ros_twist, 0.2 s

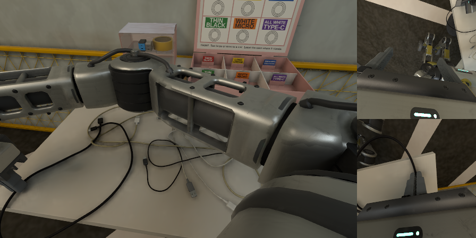R 458 98 18, 0 0 -100, 74 68 0, 3. L 234 330 412, 0 0 -100, 0 -100 0, 110. Base. Head -40 42. Camera 104 -53 363, 57 -48 -67, -64 -77 0

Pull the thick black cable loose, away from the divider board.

right_twist: {linear: {x: -0.056, y: 0.037, z: -0.002}, angular: {x: -0.01, y: -0.01, z: 0.68}}
right_gripper: {position: 0.000}
left_twist: {linear: {x: 0.000, y: 0.000, z: 0.000}, angular: {x: 0.00, y: 0.00, z: 0.00}}
left_gripper: {position: 0.110}
cmd_vel: {linear: {x: 0.000, y: 0.000}, angular: {z: 0.00}}
head: {pan: 0.00, tilt: 0.00}
